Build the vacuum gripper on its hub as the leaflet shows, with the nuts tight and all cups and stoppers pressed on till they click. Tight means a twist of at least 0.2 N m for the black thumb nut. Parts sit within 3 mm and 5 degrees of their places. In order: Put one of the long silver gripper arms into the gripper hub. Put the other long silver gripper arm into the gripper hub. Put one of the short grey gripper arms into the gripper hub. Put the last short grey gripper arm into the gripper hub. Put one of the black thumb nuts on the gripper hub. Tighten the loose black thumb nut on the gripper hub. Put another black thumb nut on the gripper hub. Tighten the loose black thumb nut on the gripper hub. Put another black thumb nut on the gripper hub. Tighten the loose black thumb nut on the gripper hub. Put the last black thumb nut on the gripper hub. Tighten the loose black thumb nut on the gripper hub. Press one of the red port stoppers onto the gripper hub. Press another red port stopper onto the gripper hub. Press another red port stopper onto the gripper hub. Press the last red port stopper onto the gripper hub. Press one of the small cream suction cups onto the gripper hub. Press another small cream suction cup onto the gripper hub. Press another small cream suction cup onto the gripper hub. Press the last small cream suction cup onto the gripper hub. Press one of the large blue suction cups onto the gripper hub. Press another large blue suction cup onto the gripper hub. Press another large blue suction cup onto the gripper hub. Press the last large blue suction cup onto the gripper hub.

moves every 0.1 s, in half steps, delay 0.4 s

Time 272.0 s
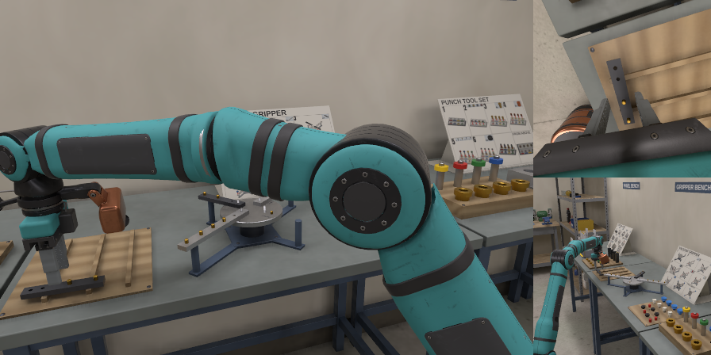C518 R402593398500600500474500597044

R502534500
R502532500
R502524498
R502514498
R504508498
hold
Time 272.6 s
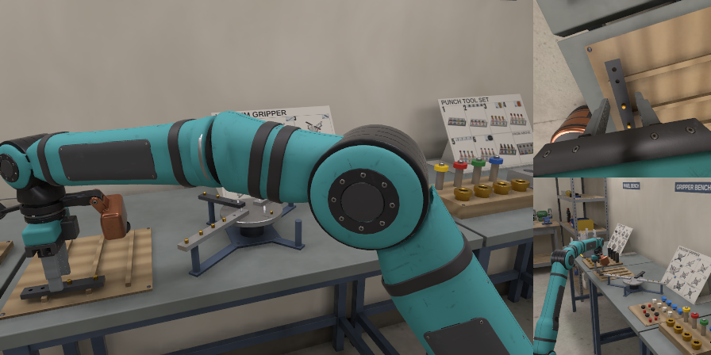C518 R402597398500600499474501597044

hold
R502496500500500500460
R502496500500500500460
R502496500500500500460
R502496498
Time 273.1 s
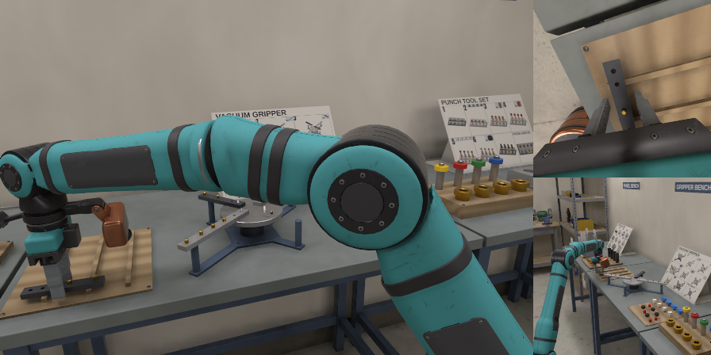C518 R402600398500600499474501597044

hold
R502488498
R502478498
R502464498
R502456498
R502462500
hold
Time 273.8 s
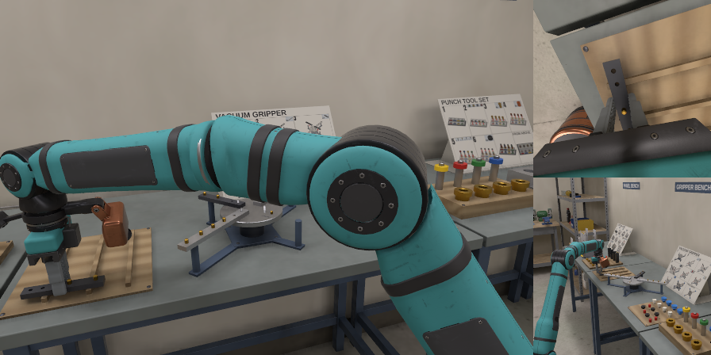C518 R402600398500600499474501597023

hold
hold
hold
R506480498502502500500
R510464501502506500500
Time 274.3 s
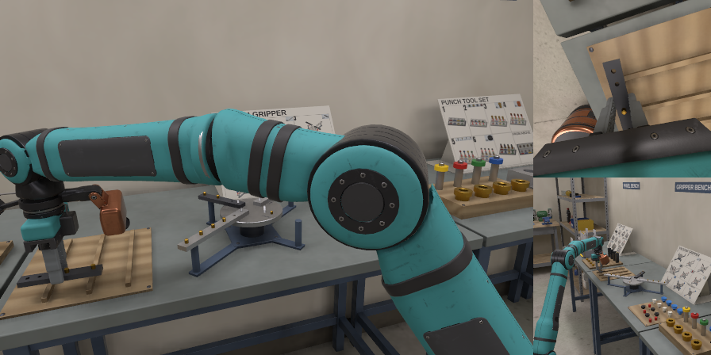C518 R402594398500600499474501597023

R526444508500514500500
R545432517500522500500
R578430533500526500500
R607436545500528500500
R631450552500528500500
R641466557500528500500
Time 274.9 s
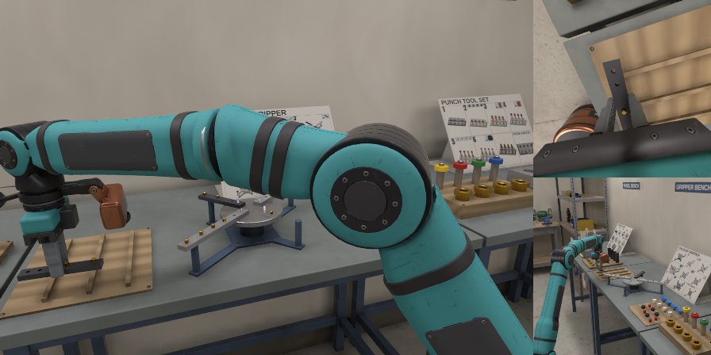C518 R403589398500600500477500597023

R644480559500528500500
R646488562500528500500
R648492562500528498500
R648494560502528498500
R648496560502528498500
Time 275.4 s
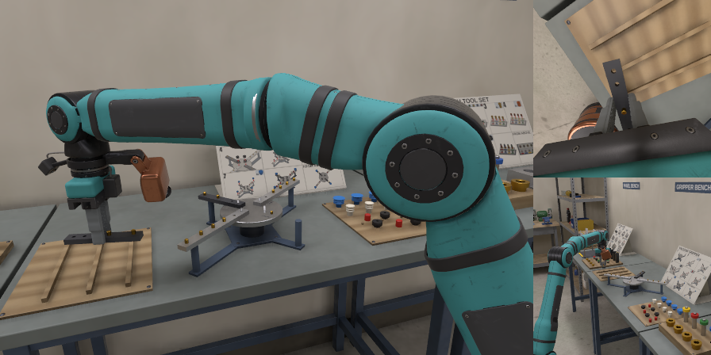C518 R424578408500600499496501600023

R648496560502528498500
R648496562500528498500
R648496562500528500500
R648496562500528500500
R648496560502528500500
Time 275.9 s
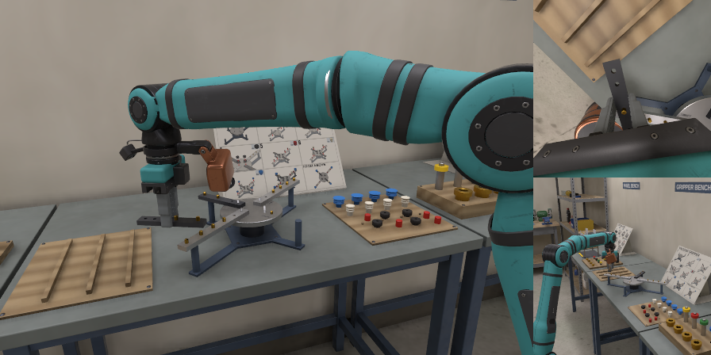C518 R453577421500600500516500599023

R644498559502528498500
R639498557500528498500
R623500552500526498500
R603500543500524498500
R574506531502518498500
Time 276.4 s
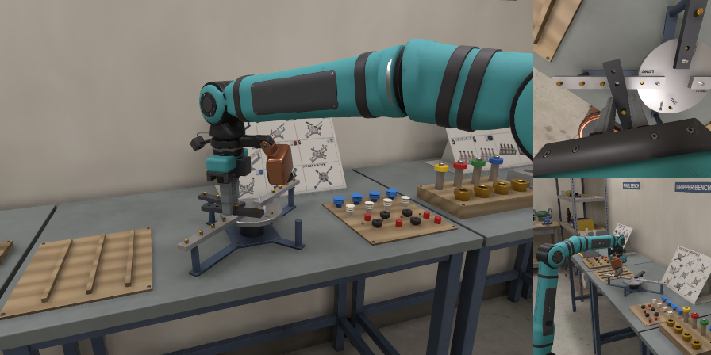C518 R483577434499600500536501593023

R547512519500512498500
R524510508
R510504503500504500500
hold
hold
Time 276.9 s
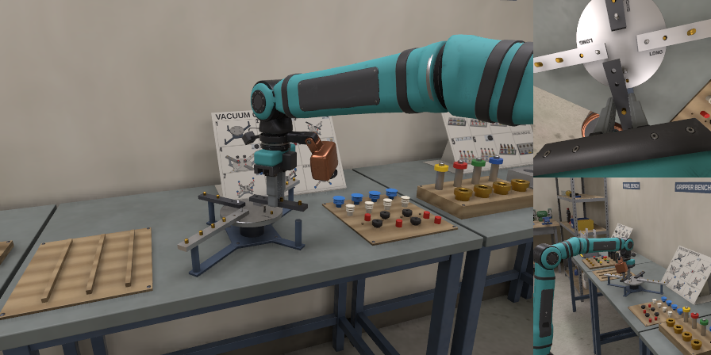C518 R507578445500600500552500586023

hold
R502498498
hold
hold
R502498498
hold
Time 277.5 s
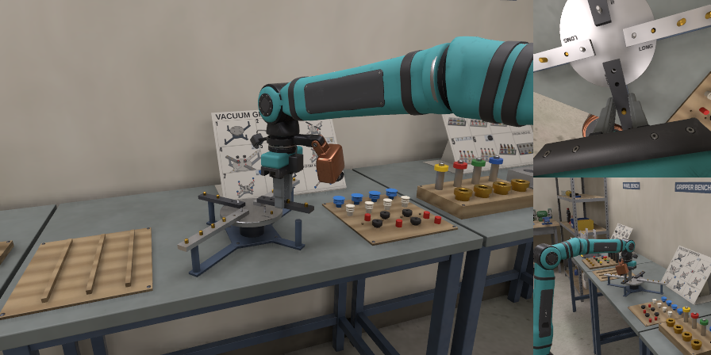C518 R509580446500600500554500584023

hold
R500502498
R500508496
R502512496
R502516498
R502518498
R502522500
R502522498
R502518498
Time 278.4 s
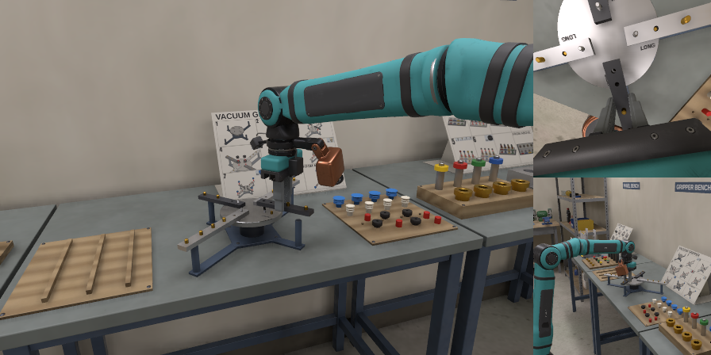C518 R509582446500600500554500584023

R502512498
hold
hold
R502502500500500500521
hold
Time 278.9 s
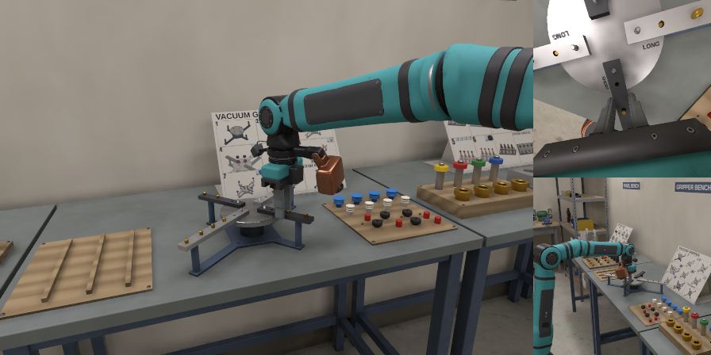C518 R509586446500600500554500584023

hold
R500496498
R500494498
R500484498
R502470498500498500500
R506450500500494500500
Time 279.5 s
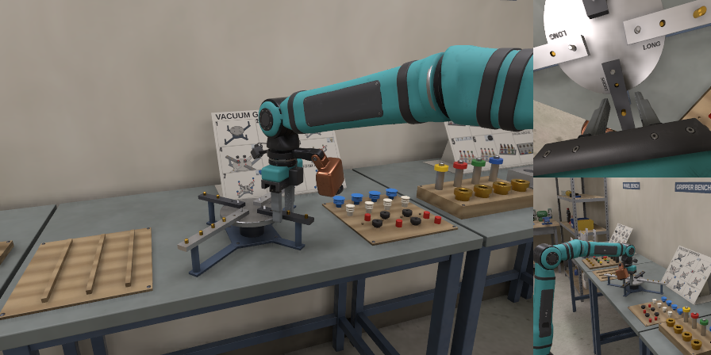C518 R509587446500600500554500584044

R518440501500484500500
R549446511500454500500
R583460519500424500492
R610476527500400500500
R622486530500390500500
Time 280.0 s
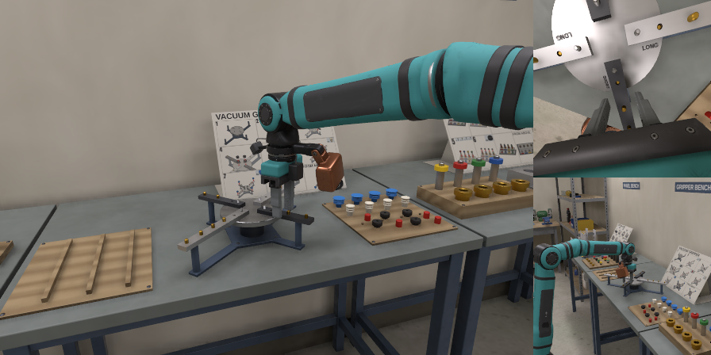C518 R509583446500600500554500584044

R626492530502386500500
R628496528502386500500
R628500530502384500500
R628506530500384500500
R626514530500384498500
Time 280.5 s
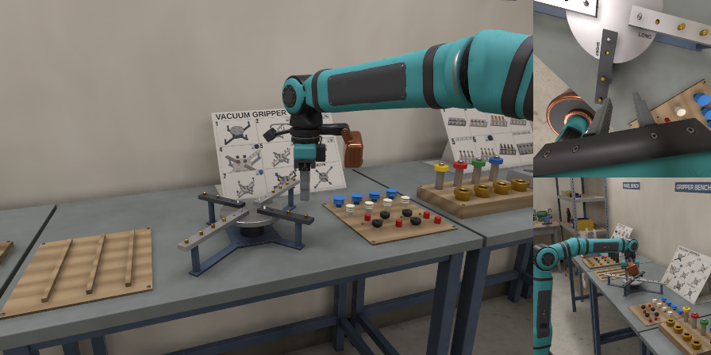C518 R525576450500600499505501600036

R624524530502386498500
R614540527502386500500
R599556522502388500500
R573566515502392500500
R548568509502402498500
